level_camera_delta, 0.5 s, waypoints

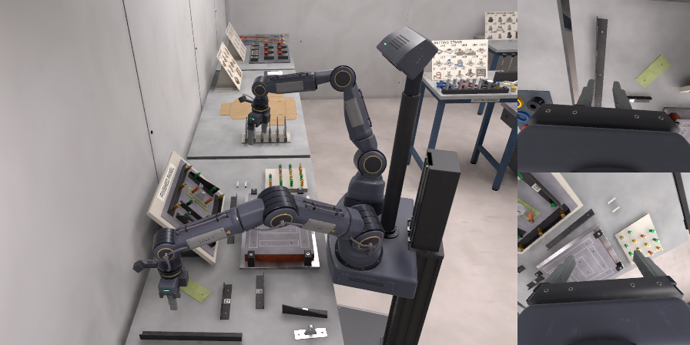R -27 789 1521, -9 99 5, 48 0 88, 110. L -275 959 808, -3 100 1, 6 -1 100, 34. Base. Camera 1966, -2 54 84, 100 3 0

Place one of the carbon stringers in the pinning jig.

R562500540494501490500 L497598477499498497500 B500500500
